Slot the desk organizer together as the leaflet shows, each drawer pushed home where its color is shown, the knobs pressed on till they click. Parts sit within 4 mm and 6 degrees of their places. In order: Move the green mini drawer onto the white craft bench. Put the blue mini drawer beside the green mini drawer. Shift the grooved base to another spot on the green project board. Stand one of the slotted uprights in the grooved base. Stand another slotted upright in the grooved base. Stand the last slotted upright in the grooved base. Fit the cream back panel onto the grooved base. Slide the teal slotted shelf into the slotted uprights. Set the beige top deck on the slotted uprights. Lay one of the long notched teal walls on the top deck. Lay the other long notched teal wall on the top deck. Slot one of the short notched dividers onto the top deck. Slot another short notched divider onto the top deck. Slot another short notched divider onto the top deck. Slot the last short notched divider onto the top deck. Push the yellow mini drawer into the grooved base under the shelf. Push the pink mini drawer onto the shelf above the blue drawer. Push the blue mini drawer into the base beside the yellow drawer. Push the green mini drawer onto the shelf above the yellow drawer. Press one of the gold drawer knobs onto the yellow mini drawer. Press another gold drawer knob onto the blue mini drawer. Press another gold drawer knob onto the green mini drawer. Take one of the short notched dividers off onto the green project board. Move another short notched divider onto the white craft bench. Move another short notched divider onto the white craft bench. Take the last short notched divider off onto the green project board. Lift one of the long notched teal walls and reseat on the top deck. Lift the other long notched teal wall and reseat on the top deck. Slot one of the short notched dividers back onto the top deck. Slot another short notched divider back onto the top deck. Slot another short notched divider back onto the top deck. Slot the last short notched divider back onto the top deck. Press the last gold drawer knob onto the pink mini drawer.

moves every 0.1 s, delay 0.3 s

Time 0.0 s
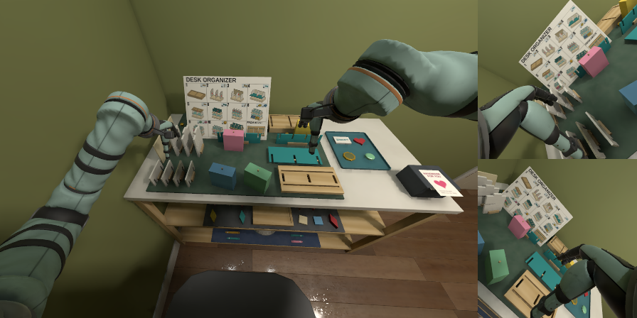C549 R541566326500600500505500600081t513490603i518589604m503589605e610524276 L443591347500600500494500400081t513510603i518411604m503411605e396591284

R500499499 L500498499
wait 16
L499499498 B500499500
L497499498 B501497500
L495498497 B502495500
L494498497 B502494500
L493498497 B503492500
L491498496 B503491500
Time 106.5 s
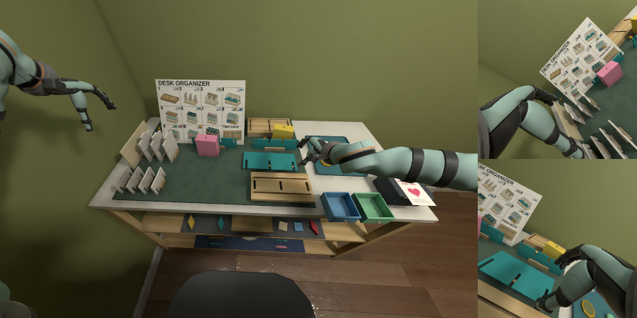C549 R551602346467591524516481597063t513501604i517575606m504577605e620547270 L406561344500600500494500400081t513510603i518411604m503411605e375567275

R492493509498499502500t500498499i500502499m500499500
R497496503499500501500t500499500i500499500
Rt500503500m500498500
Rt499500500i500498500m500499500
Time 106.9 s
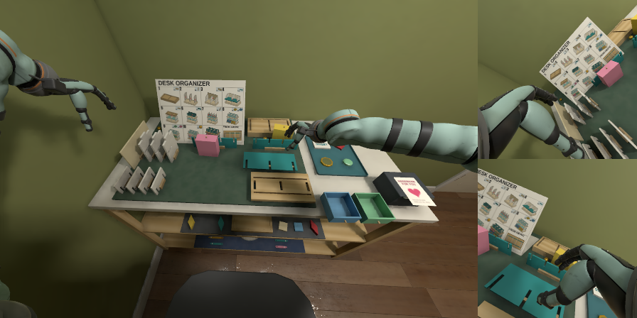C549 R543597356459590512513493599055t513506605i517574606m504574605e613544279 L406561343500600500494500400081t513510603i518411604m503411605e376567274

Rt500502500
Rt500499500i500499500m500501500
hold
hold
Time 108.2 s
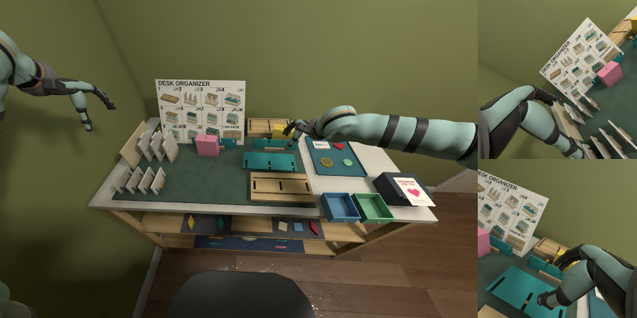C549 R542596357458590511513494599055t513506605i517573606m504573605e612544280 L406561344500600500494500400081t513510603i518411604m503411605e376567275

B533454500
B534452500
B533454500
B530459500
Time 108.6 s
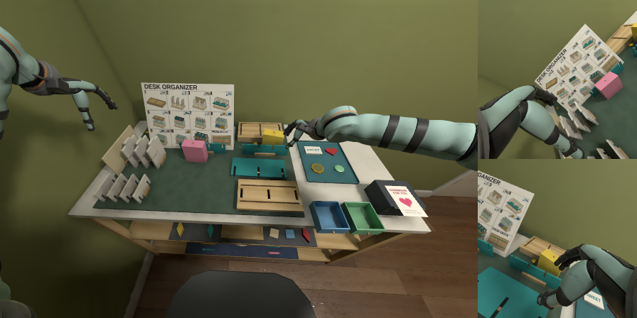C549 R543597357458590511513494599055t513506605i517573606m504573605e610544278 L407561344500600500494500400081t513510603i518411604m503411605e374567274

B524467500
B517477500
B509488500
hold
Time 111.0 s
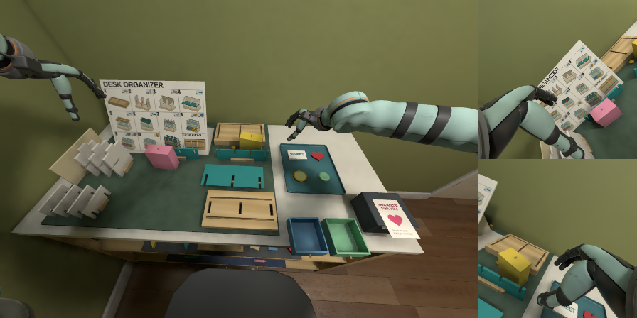C550 R541588353458590511513494599055t513506605i517573606m504573605e613539276 L406553340500600500494500400081t513510603i518411604m503411605e374559272

Re503512502 L501497498e498502506
Re502513503 Le499502506
Re502513503 Le499503505
Re502513503 Le500504506
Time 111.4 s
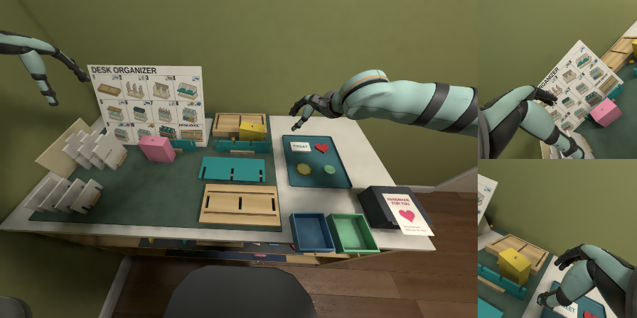C553 R541579348458590511513494599055t513506605i517573606m504573605e614533272 L405543335500600500494500400081t513510603i518411604m503411605e372551269

Re502515504 Le501505507
Re501515504 Le501504506
Re501514504 Le501505506
Re500514504 Le502505505
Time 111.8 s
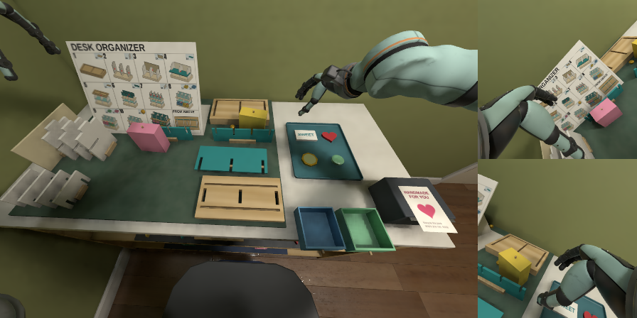C556 R541567342458590511513494599055t513506605i517573606m504573605e615527267 L405531328500600500494500400081t513510603i518411604m503411605e371540264

Re500515505 Le503507507
Re500518506 Le504510510
Re500520507 L500499499e505511512
Re500520507 Le506511512
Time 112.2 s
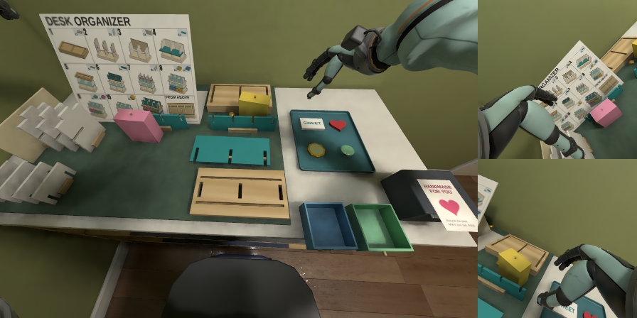C558 R540557337458590511513494599055t513506605i517573606m504573605e615524263 L405522323500600500494500400081t513510603i518411604m503411605e371532260

R500499499e500518507 Le506510512
Re499515507 L501499498e505508511
Re499512506 Le505507509
R501499498e499511505
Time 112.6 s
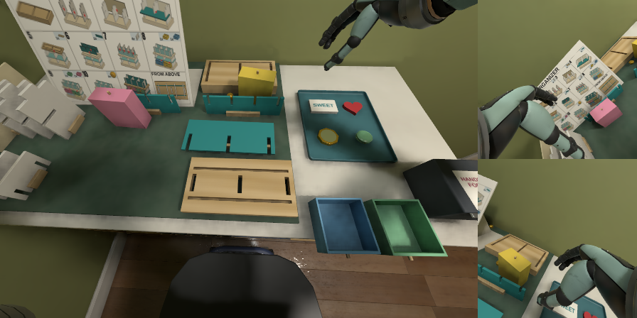C563 R540542328458590511513494599055t513506605i517573606m504573605e615516256 L404506314500600500494500400081t513510603i518411604m503411605e373519255

Re499510506
R500500500e499506505 L501499500e502504506
Re499504504 Le502504506
hold
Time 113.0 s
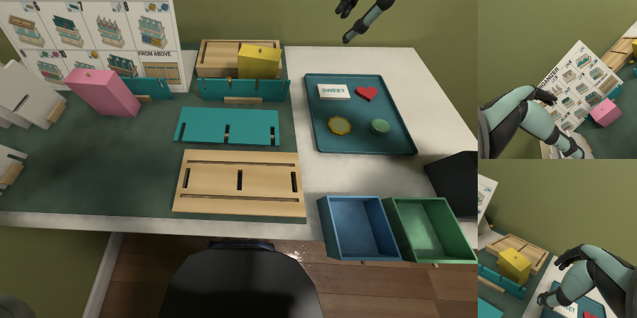C565 R539533323458590511512494599055t513506605i517573606m504573605e615512253 L404497308500600500494500400081t513510603i518411604m503411605e374513253

L500499500
hold
hold
hold
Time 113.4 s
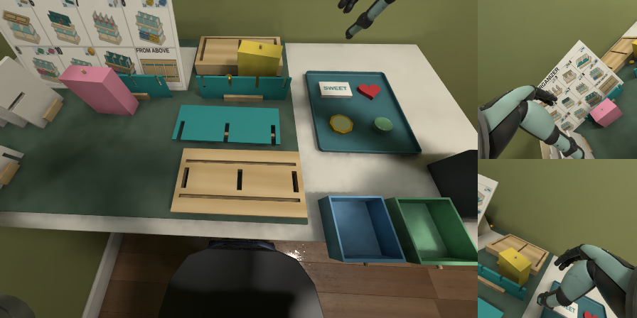C565 R539532322458590511512494599055t513506605i517573606m504573605e615513253 L404497308500600500495500400081t513510603i518411604m503411605e375513253

L502499500
L504500501500499499500
R501499499 L506500503501499498500
L509500506502499497500e502502506
L513501509502498496500e503501506
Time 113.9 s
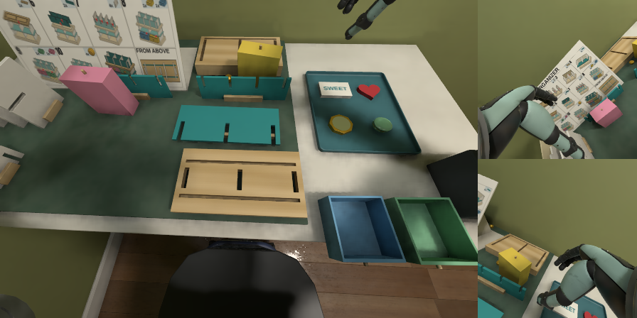C565 R539532322458590511512494599055t513506605i517573606m504573605e615513254 L404497308500600500495500400081t513510603i518411604m503411605e375513254

L516501512503497495500e504501507
L519501515504498494500e504502509
L522500518506498493500e504502510
L524498521508498492500e504502510
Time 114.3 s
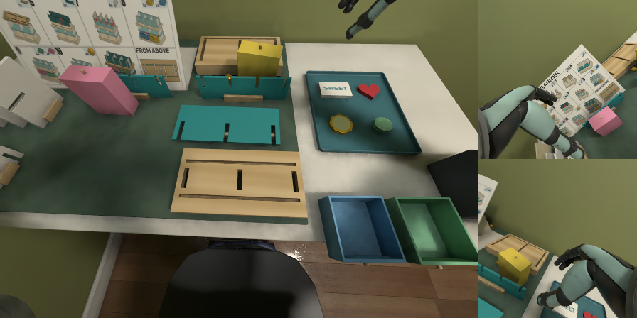C565 R539532322458590511512494599055t513506605i517573606m504573605e615513253 L409497312505600502498503400081t513510603i518411604m503411605e376513255

L526498525510499492500e505504511
L530496528513500492500e506504512
L533494531516501492500e506505512
L535490531519503492500e506504512
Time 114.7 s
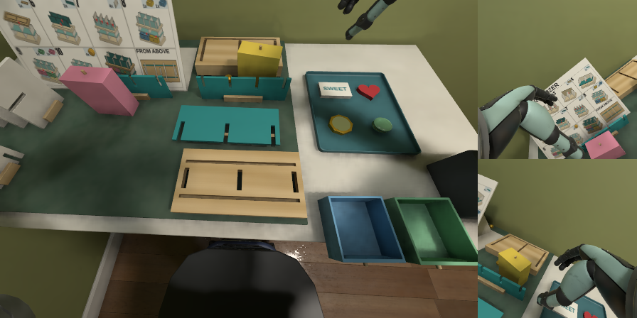C565 R539532322458590511512494599055t513506605i517573606m504573605e615513254 L419498321516598512501512401081t513510603i518411604m503410605e377514258

L537487530522505493500e506505512
L541483528525507494500e507504512
L545483525527511495500e508506514
L552487521528515498500e509507515
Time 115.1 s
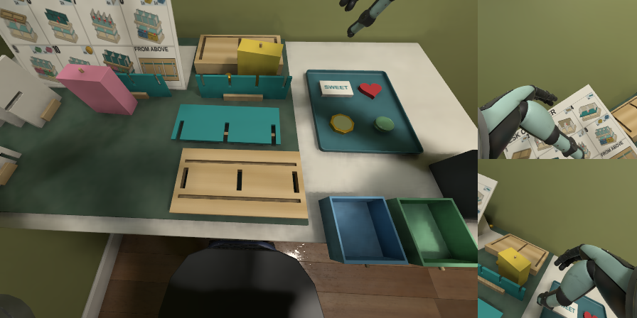C565 R539532322458590511512494599055t513506605i517573606m504573605e615513253 L434494335527590534501535406081t513510603i518411604m503410605e380514263

L561498516528519502500e511508517
L569511509527523504500e513510520
L574520499527527506500e515511520
L574523486529530509500e516511520
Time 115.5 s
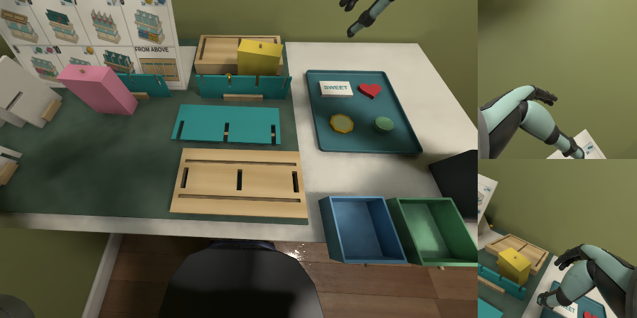C565 R539532322458590511512494599055t513506605i517573606m504573605e615513253 L455487346540570559488568428081t513510603i518411604m503410605e384515268

L567517474536530514500e516510518
L552500469549526519500e515504514
L538486465559521523500
L530488462563518525500
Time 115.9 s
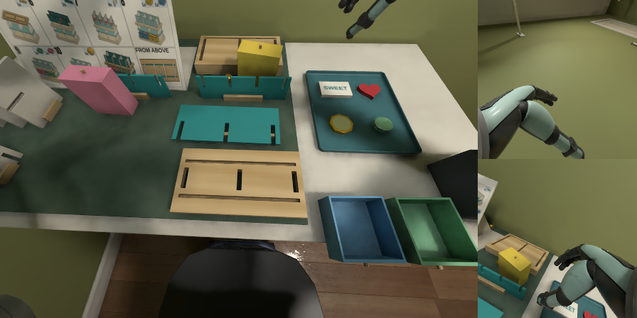C565 R539532322458590511512494599055t513506605i517573606m504573605e615513253 L488495344558549565457586474081t513510603i518411604m503410605e390518276

L527497463563517526500
L524510465562517527500e512493507
L519521469560518528500e512495508
L514530476556518530500e513493506
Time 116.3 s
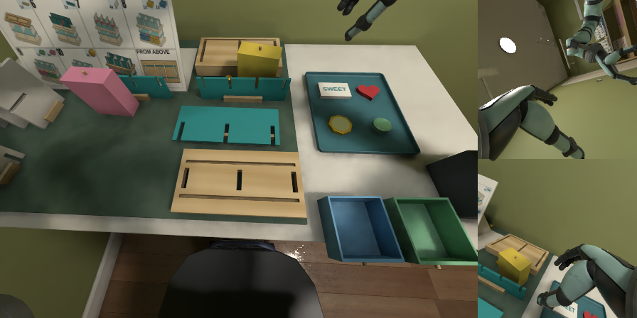C565 R539532322458590511512494599055t513506605i517573606m504573605e615513253 L505491329570508571435550558081t513510603i518411604m503410605e395518281

L507535482553518531500e512490504
L500540490548517532500e513492505
L493539499544516533500e513491504
L487538507539515534500e513490503
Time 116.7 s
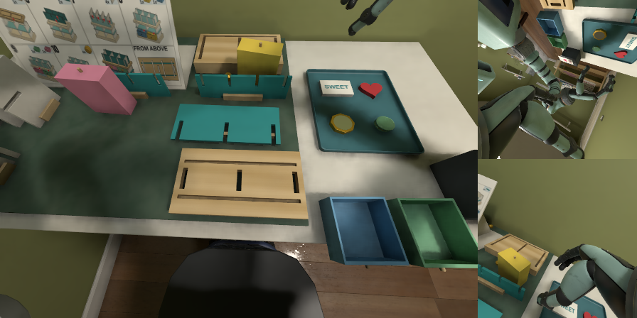C566 R539531322458590511512494599055t513506605i517573606m504573605e615513253 L513501315588487545453458578081t513510603i518411604m503410605e400512281

L482533513534514534500e513491503
L477527514530512534500e512490502
L474523512526511535500e512487500
L471516507521510536500e513483498
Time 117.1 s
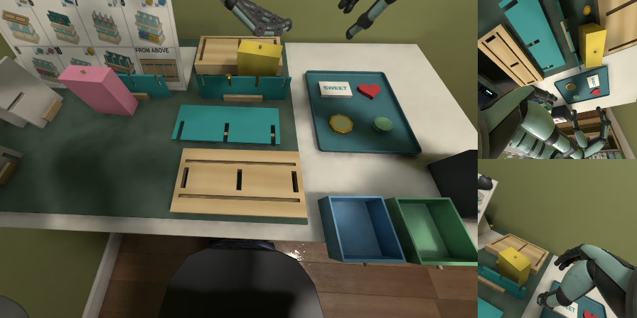C565 R539532322458590511512494599055t513506605i517573606m504573605e615513253 L509520316597512519504407536081t513510603i518411604m503410605e404509283

L470511504517507535500e514483497
L471505503513505532500e513484496
L473499503510503529500e512486497
L475494502509501525500e511486496
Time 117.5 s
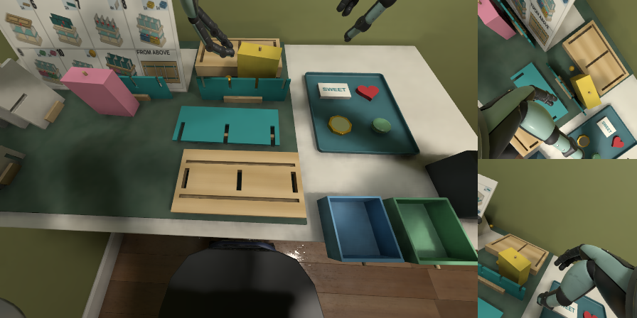C565 R539533322458590511512494599055t513506605i517573606m504573605e615513253 L496532322583553515554416497081t513510603i518411604m503410605e409505283

L479492499507499521500e510488496
L482493499505498517500e509491497
L486492500504499513500e507492497
L489493499504499510500e505494498
